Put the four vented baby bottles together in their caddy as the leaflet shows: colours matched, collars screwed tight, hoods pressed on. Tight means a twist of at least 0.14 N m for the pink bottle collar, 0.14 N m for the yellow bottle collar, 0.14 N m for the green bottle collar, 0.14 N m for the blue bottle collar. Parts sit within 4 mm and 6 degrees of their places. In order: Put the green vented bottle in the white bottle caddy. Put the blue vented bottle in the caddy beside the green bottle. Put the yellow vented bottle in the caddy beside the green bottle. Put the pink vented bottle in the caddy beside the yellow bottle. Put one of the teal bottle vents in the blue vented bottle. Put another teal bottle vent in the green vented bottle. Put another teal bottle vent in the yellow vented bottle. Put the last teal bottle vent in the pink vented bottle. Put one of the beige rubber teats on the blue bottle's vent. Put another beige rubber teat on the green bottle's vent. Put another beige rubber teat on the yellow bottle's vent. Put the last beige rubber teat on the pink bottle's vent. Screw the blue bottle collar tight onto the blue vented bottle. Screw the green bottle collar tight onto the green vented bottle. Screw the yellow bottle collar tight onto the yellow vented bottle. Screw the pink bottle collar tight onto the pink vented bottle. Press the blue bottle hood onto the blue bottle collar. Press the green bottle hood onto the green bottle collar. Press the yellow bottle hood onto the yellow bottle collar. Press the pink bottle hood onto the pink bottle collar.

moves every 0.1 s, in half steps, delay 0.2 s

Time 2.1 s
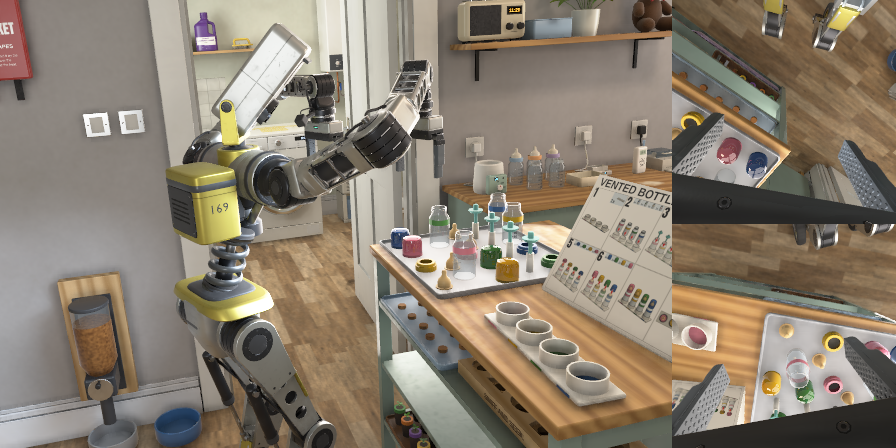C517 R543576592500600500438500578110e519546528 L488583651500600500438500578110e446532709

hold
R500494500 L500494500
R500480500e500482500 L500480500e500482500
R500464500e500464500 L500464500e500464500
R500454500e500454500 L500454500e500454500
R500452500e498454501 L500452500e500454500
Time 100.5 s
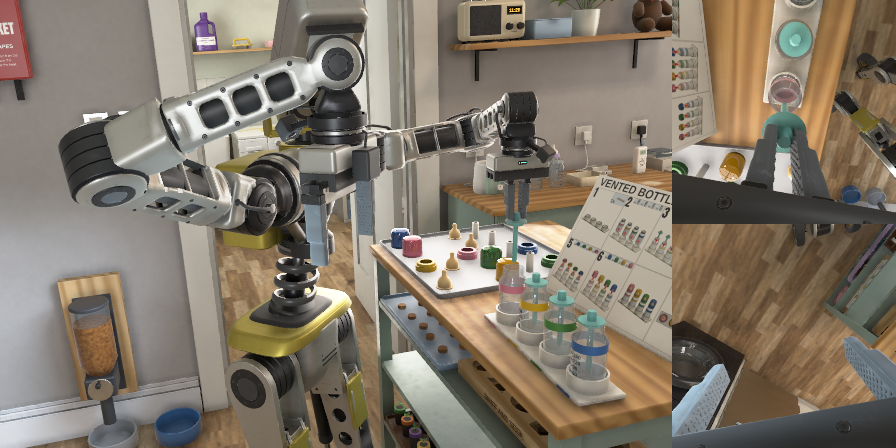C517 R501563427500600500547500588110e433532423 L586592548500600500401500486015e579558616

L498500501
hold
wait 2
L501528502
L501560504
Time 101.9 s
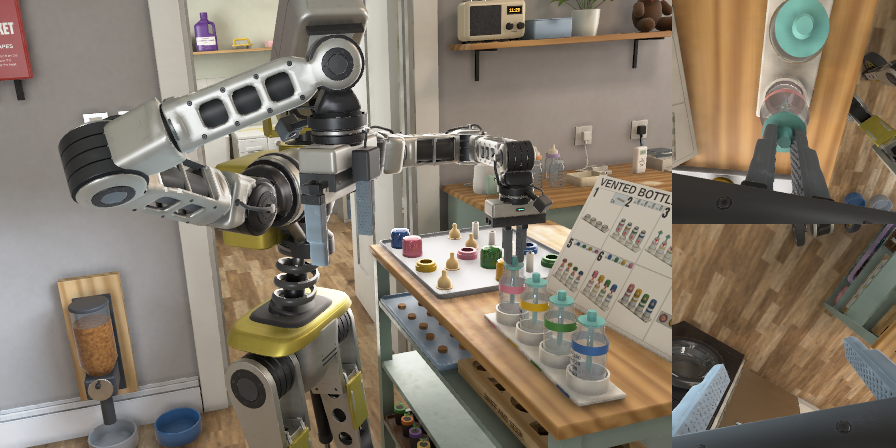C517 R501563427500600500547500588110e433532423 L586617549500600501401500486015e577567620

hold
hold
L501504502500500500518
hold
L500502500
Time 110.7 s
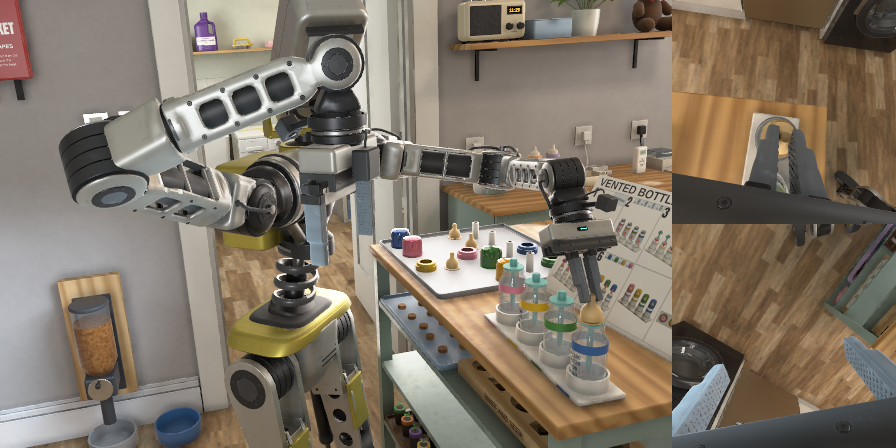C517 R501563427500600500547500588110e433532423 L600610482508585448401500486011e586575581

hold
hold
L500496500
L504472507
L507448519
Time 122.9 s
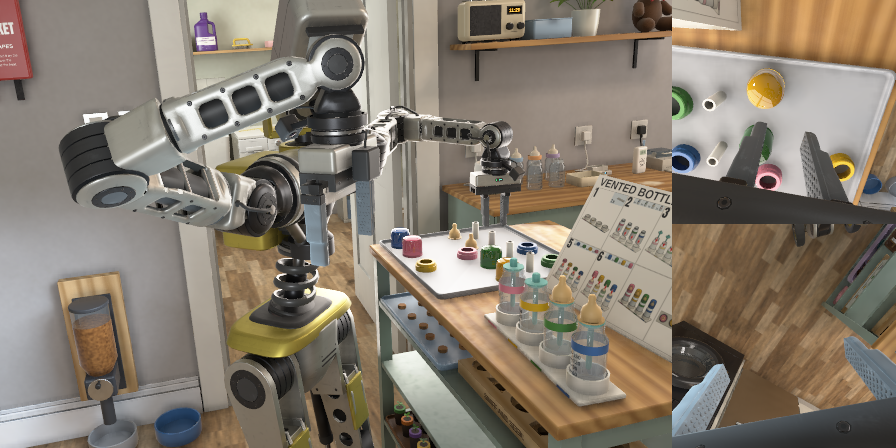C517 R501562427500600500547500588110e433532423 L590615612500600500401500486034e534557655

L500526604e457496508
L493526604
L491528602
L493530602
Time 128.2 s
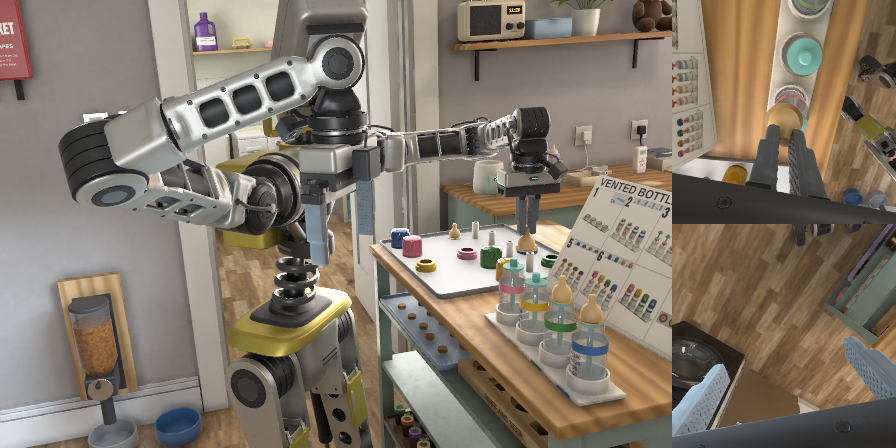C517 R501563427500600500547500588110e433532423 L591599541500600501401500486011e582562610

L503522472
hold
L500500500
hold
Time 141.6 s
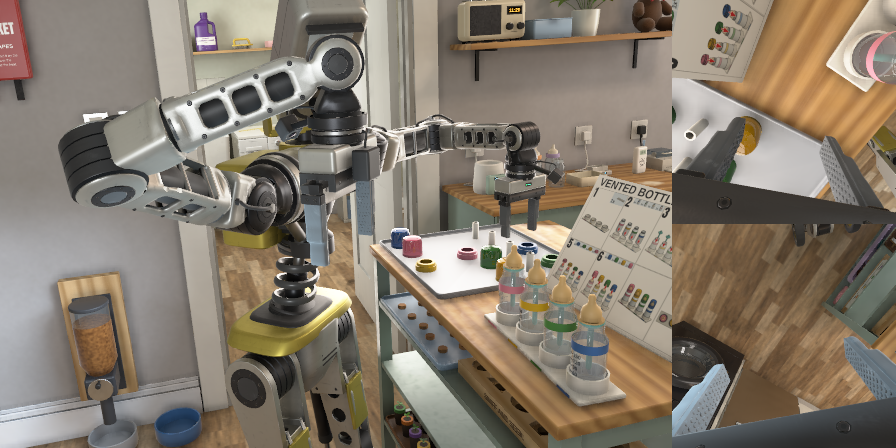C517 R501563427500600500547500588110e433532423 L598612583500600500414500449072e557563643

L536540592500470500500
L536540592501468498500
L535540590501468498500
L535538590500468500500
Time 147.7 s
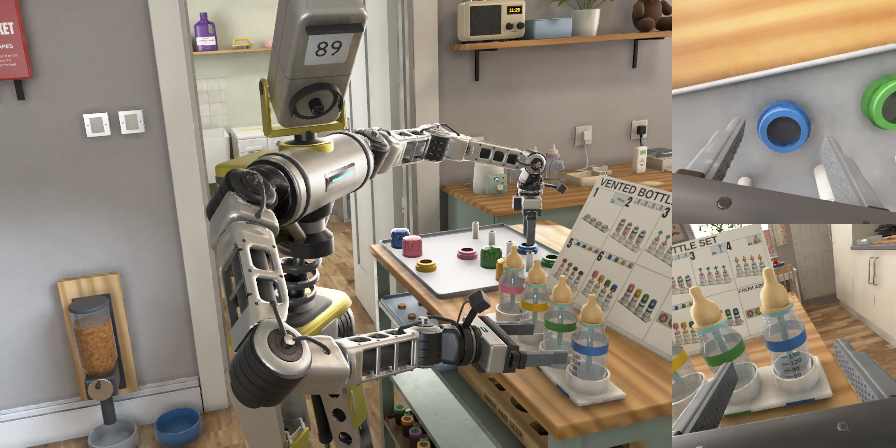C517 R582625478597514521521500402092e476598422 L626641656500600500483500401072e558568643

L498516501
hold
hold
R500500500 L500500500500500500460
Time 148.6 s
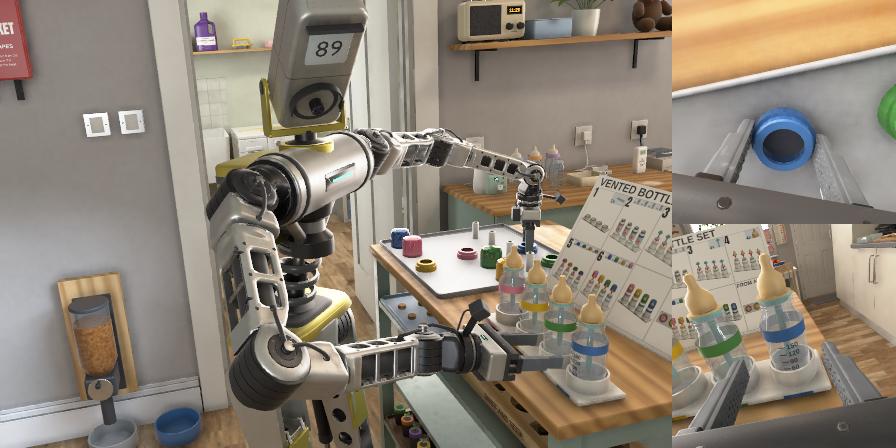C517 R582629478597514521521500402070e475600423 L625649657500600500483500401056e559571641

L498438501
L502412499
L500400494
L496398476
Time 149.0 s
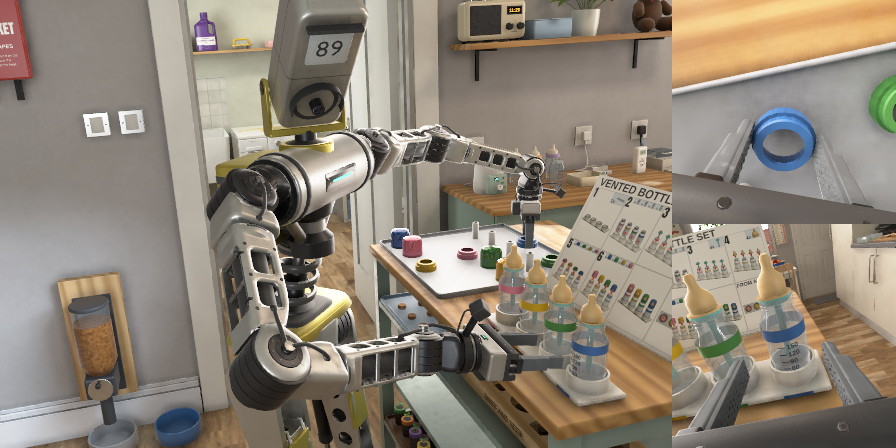C517 R582629478597514521521500402070e475600423 L625642657500600501483501401056e557568643

L490404457500498500500
L488422435498492501500
L489442416499486502500
L487458402499484502500
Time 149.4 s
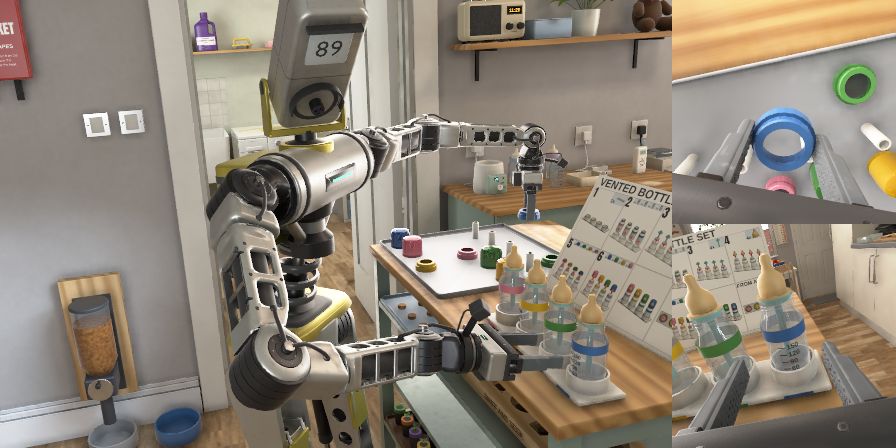C517 R582629478597514521521500402070e475600423 L624621652500600501484501401056e552562647

L485468394500484500500
L483474393500484500500
L480478391498484501500
L480480389498484501500
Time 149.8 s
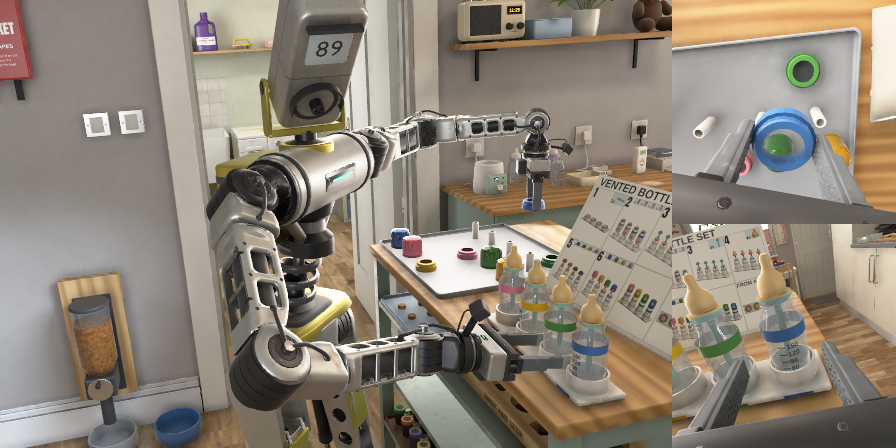C517 R582629478597514521521500402070e475600423 L621611632500600501495501400056e551561647

L482480391498486501500
L484482390499486502500
L486484390499484502500e547508466
L486488390500484500500
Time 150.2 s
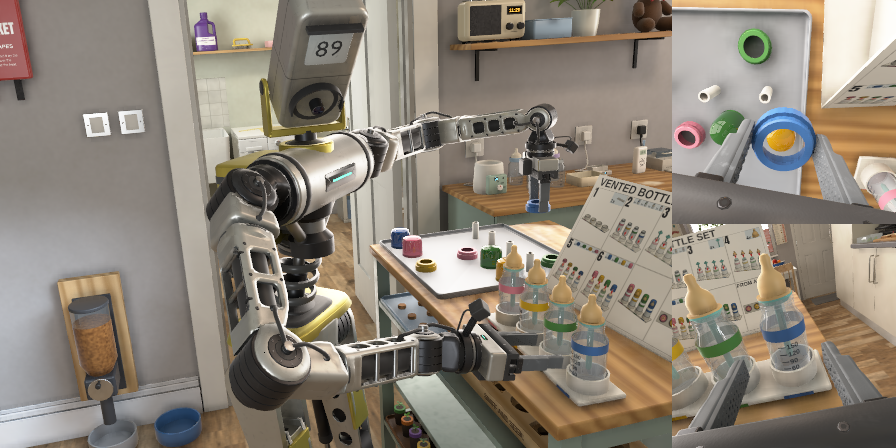C517 R582629478597514521521500402070e475600423 L617606609500600500506500400056e555563644

L487492392500484500500
L486496390500486500500
L487496387498486501500
L485496388498484501500
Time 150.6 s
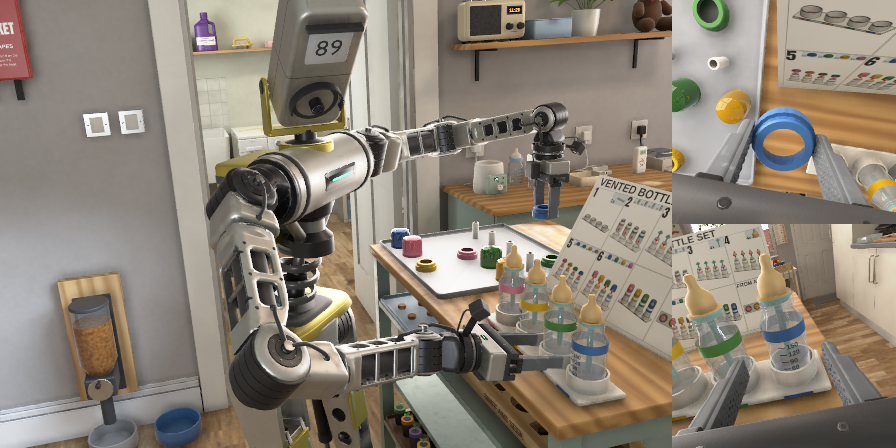C517 R582629478597514521521500402070e475600424 L614603585500600501518501402056e566565636

L487494392500484500500
L487496392500486500500e544494426
L486498390498486501500e540482420
L488498389498484501500e535476418
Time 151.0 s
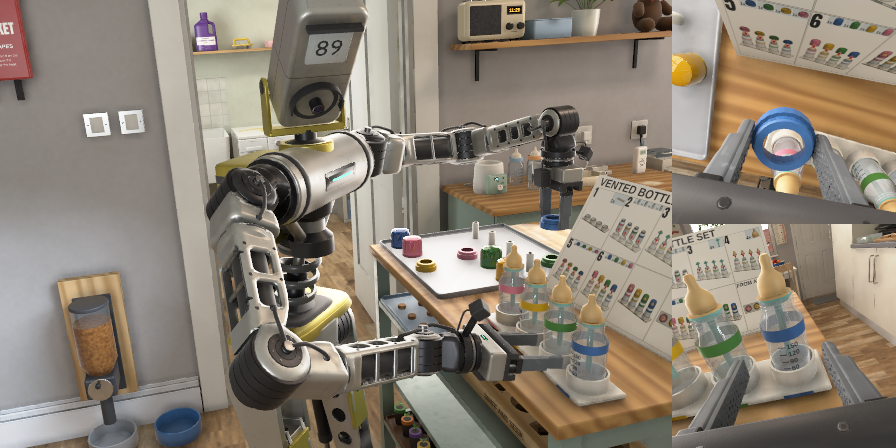C517 R582629478597514521521500402070e475600424 L611602564500600500528500404056e577568621

L488498391500484500500e530478413
L488496391499486498500
L488496391499486498500
L484498390500484500500
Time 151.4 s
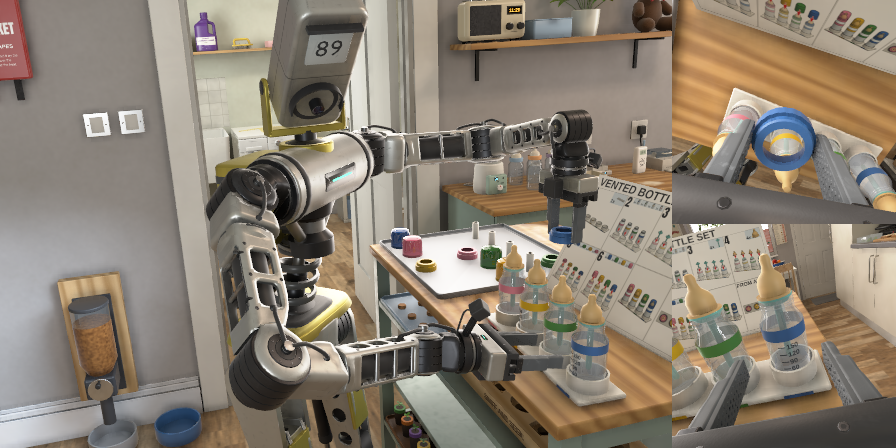C517 R582629478597514521521500402070e475600424 L608602540499600500538500408056e584563603

L484500390498484501500
L484500390498486499500
L484500390499486498500
L484496390499486498500
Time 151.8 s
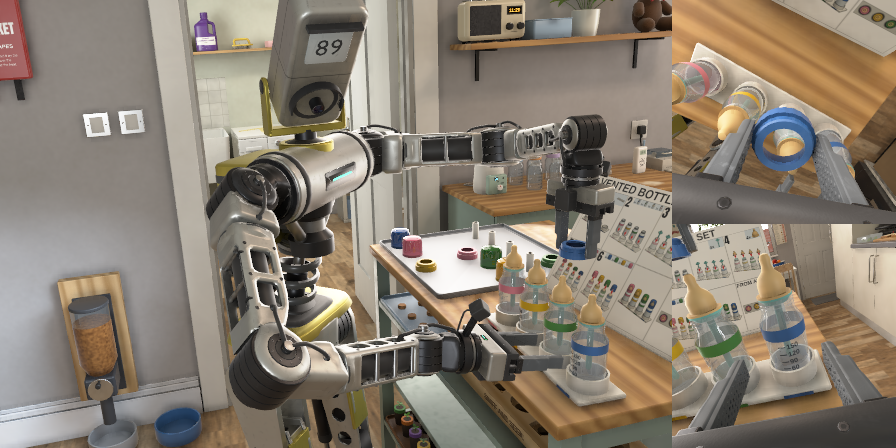C517 R582629478597514521521500402070e475600424 L605601513499600500550501413056e587562581

L482496397500486500500
L486510419498488501500
L491524444498492499500
L496520472
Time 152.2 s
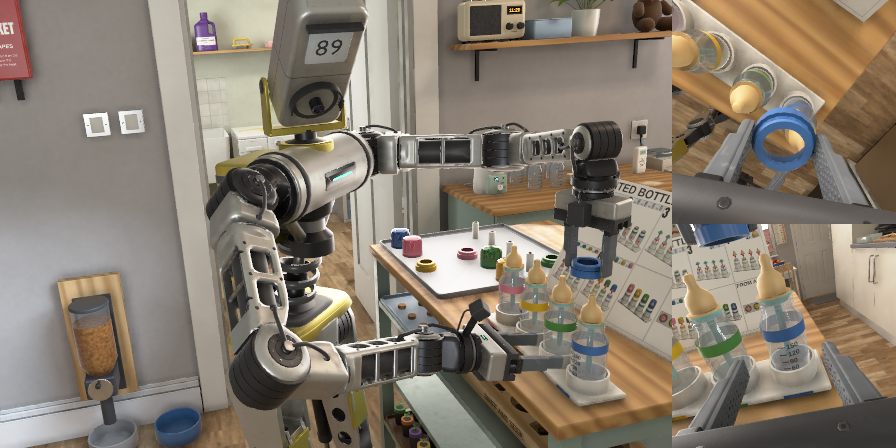C517 R582629478597514521521500402070e475600424 L601600490499600501559501419056e582560558

hold
hold
hold
L502522499
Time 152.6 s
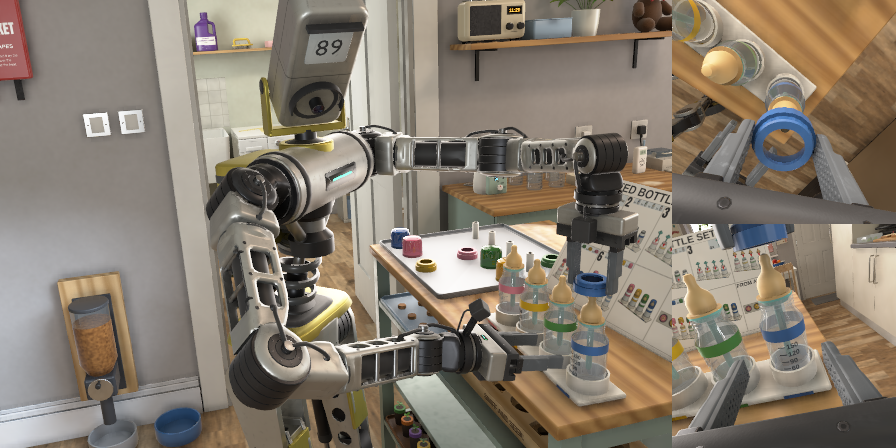C517 R582629478597514521521500402070e475600424 L600604482500600500562500421056e579560551

L504544501
L505548503
L503540503
L501530502
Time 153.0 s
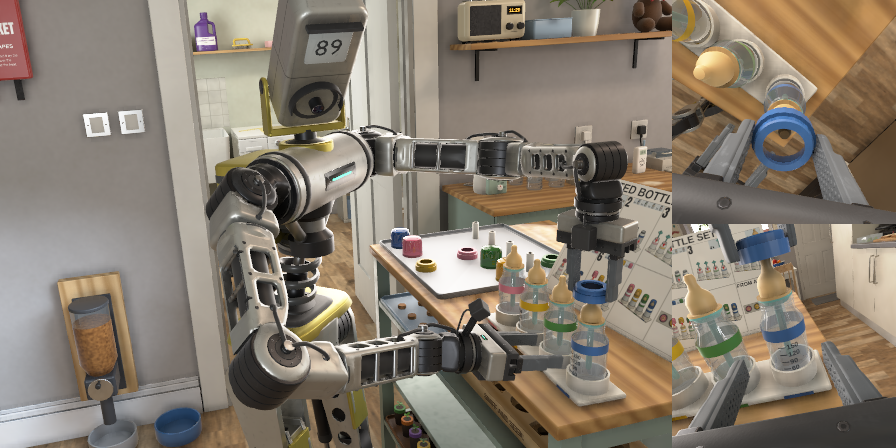C517 R582629478597514521521500402070e475600424 L600608482500600500562500421056e579563551

L498520501
L498508501
hold
L500500500
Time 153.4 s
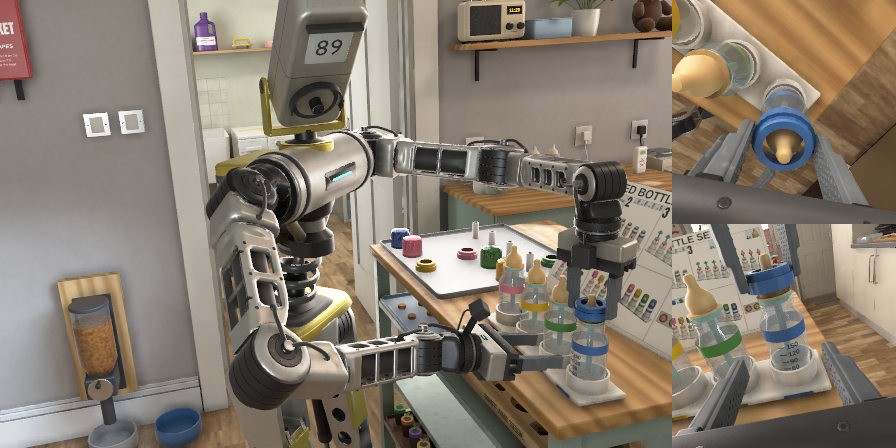C517 R582629478597514521521500402070e475600424 L600615483500600500562500421056e580566552

hold
R504502501
R522506504 L500504500
R546512508 L500506500
R566516515 L502508499
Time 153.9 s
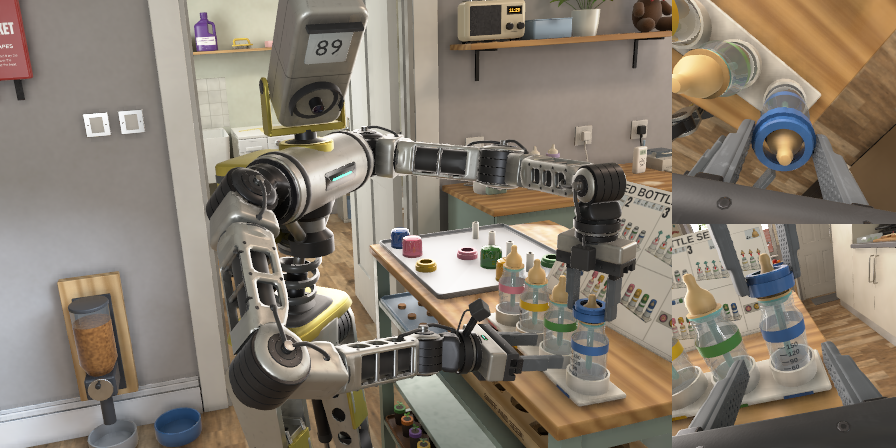C517 R582629478597514521521500402070e475600424 L600616483500600500562500421056e580566552

R574518519 L502508499
R564514515 L500508500
R548512509 L499506498
R535508505 L499506498
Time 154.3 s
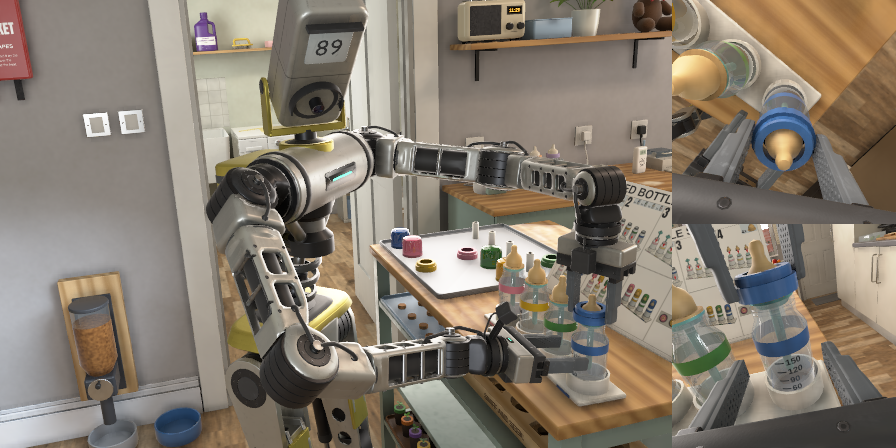C517 R595632481597514521521500402070e485604430 L601617483500600500562500421056e579567552

R524506504 L500508500
R513502503 L500510500
L500510500
L500508500
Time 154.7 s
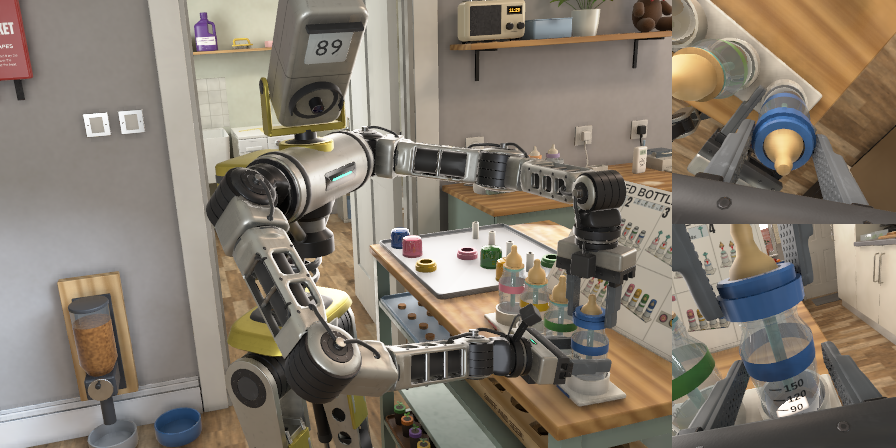C517 R603634483597514521521500402070e492606434 L600619482500600500562500421056e579568552

hold
R500502500
hold
R500502500500500500460
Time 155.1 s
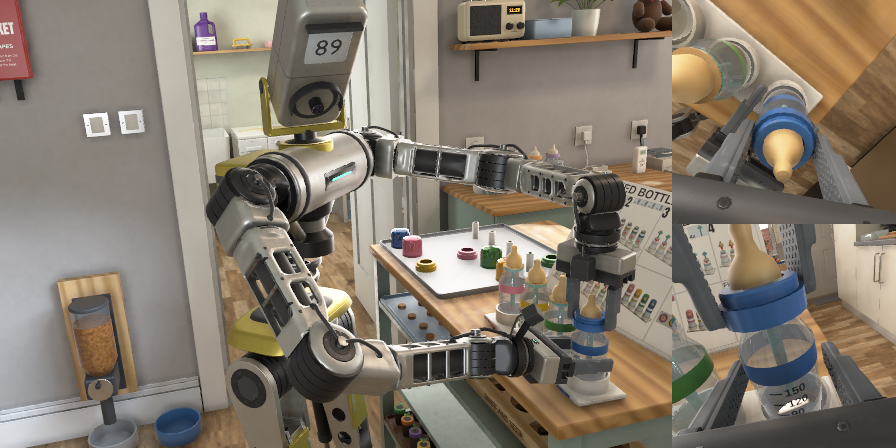C517 R604634483597514521521500402070e492606435 L600620482500600500562500421056e579568552

R500500500500500500460
R500500500500500500460
R500500500500498500490
R500500500500498500490 L500504500500502500500
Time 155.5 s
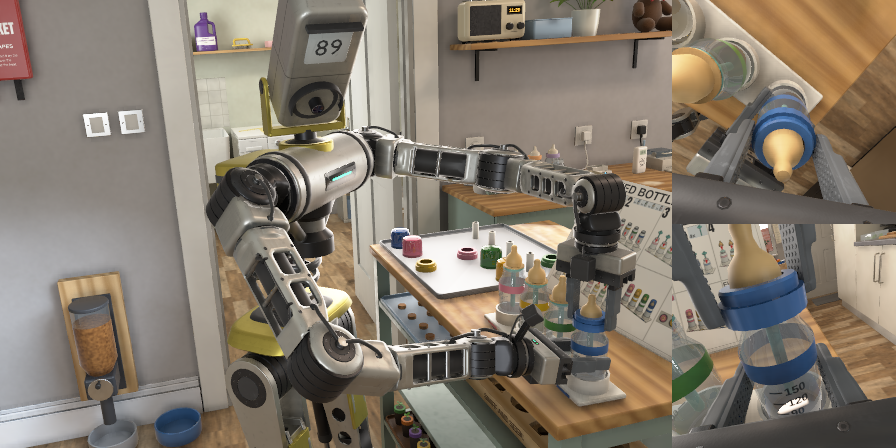C517 R604634483597514521521500402056e492606435 L600620482500600500562500421056e579568551

R500500500500500500490 L502504499500518500500
L502504499500542500500
L502504499500570500500
L504506499500594500500
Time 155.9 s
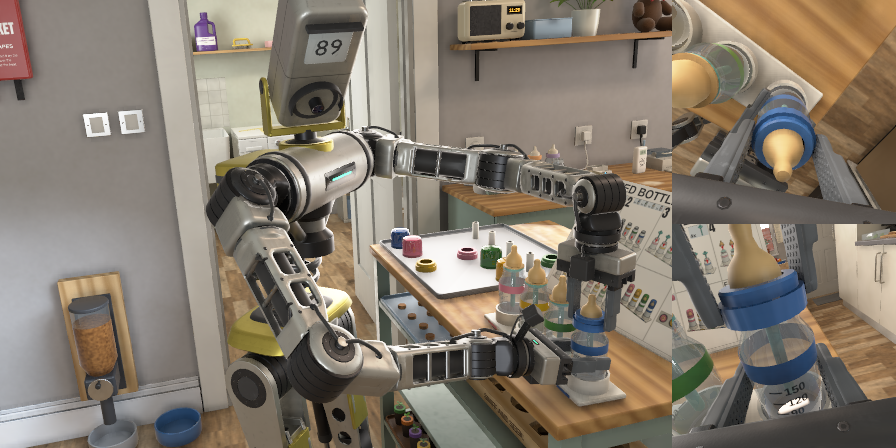C517 R604634483597514521521500402056e492606435 L601620482500600500554500416056e579568551

L504504499500604500500
L502504499500606500500
L501504498499606498500
L499504498499608498500
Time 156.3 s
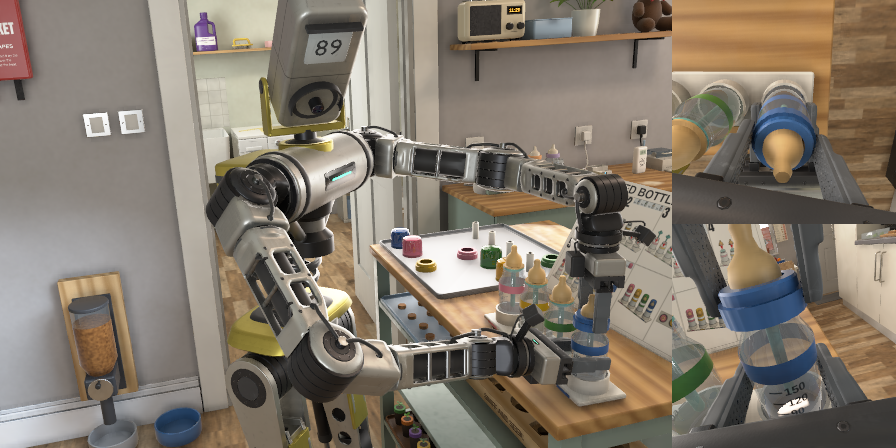C517 R604634483597514521521501402056e492606435 L601620482499600500489500401056e579567551

R500500500 L499504498500608500500
L499504498500606500500
L499504498500606500500
L499504498500608500500
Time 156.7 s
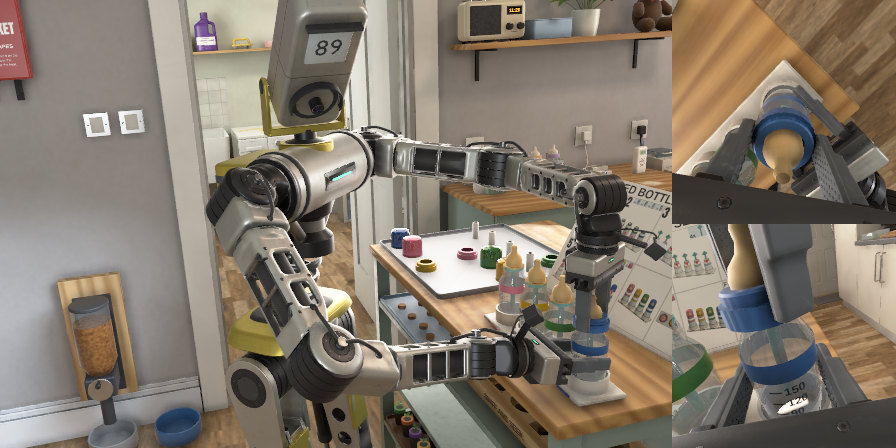C517 R604634483597514521521501402056e492606435 L601620482500600500422500438056e579567551

L500504500500608500500
L500504500500608500500
L500504500500608500500
L500504500500606500500
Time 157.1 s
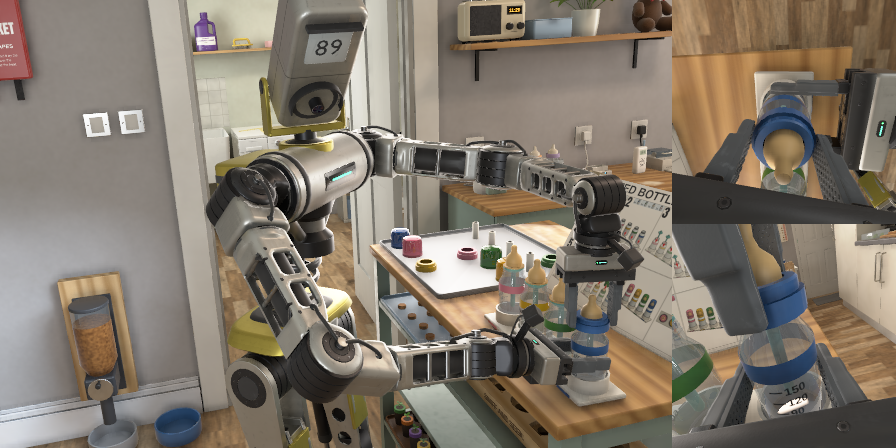C517 R604634483597514521521501402056e492606435 L600620482500600500401500511056e579566551

L500502500500606500500
L500502500500608500500
L500502500500608500500
L500502500500606500500
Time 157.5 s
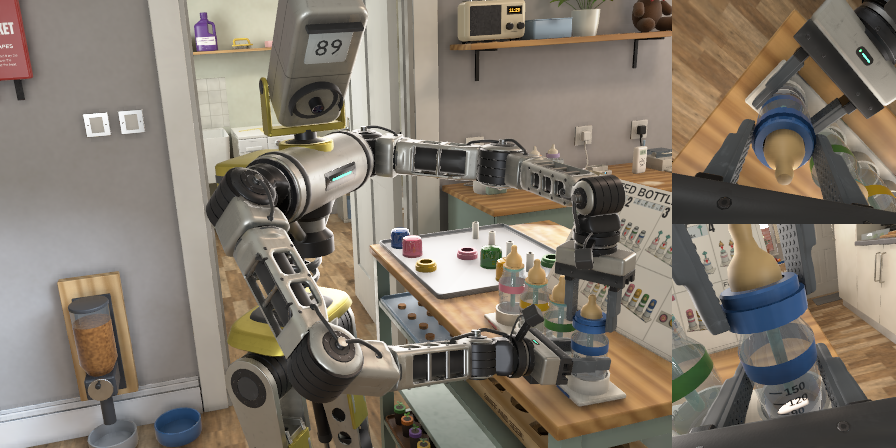C517 R604634483597514521521501402056e492606435 L600620482500600500430500572056e579566551

L500504500500606500500
L500504500500606500500
L500504500500606500500
L500504500500604500500
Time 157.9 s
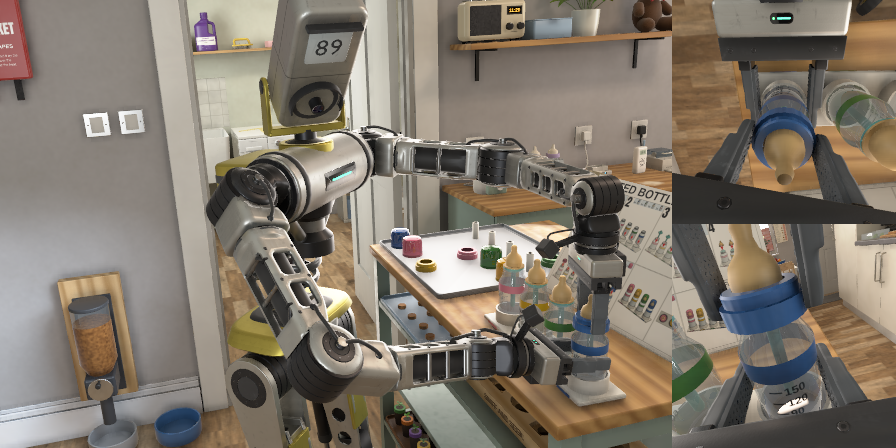C517 R604634483597514521521501402056e492606435 L600620482500600500513500599056e579565551

L500504500500604500500
L501504502500598500500
L500504500500564500500
L500504500500516500514
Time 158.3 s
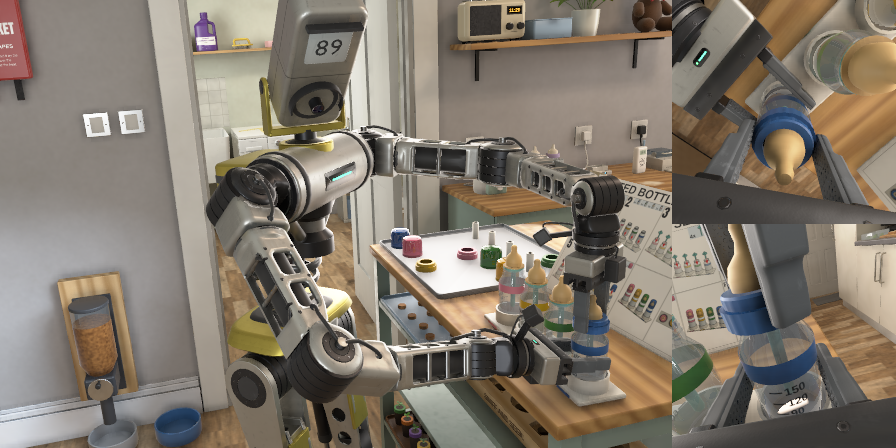C517 R604634483597514521521501402056e492606435 L600620482500600500578500562056e580565552

L500504500500460500513
L502504499500416500500
L502500499500398500500
L500500500500394500500
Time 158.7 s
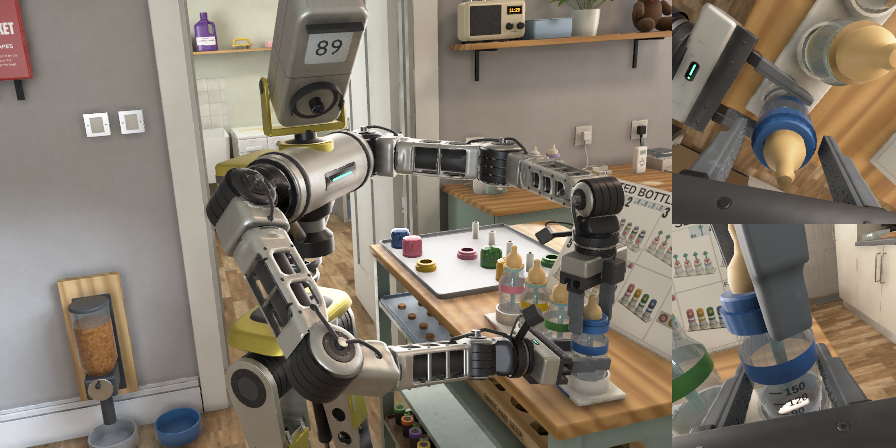C517 R604634483597514521522500402056e492606435 L600621482500600500577500564069e580565552

L500500500500394500500
L502500499500394500500
L502500499500394500500
L500500500500394500500
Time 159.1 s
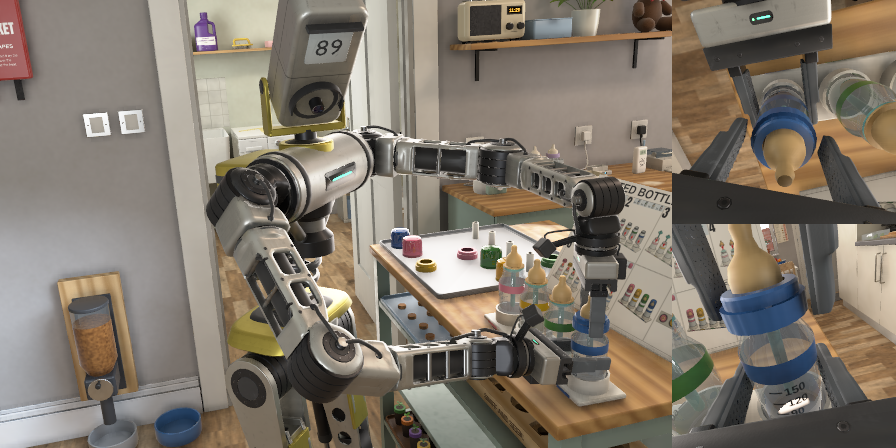C517 R604634483597514521522500402056e492606435 L600621482500600500509500600069e580565551

L500500500500394500500
L500500500500394500500
L500500500500396500500
L499498498500396500500e498508501
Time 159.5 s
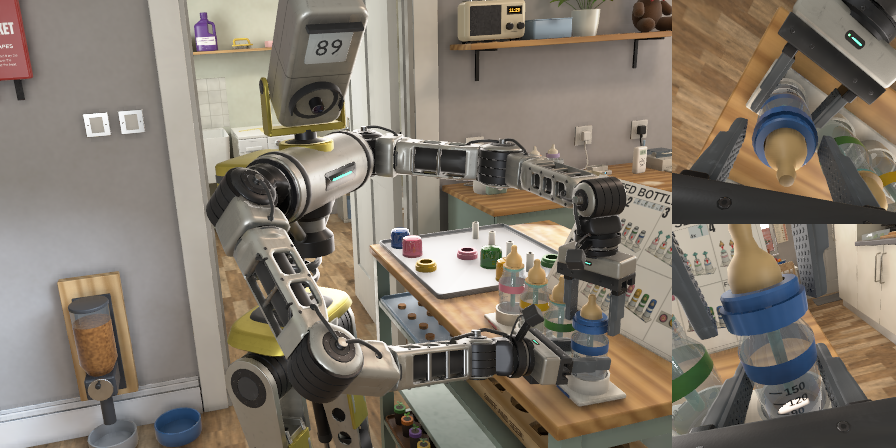C517 R604634483597514521522500402056e492606435 L601621482500600500435500576069e579565551

L500498500500394500500
L500500500500394500500
L500500500499394498500
L498502501499394498500
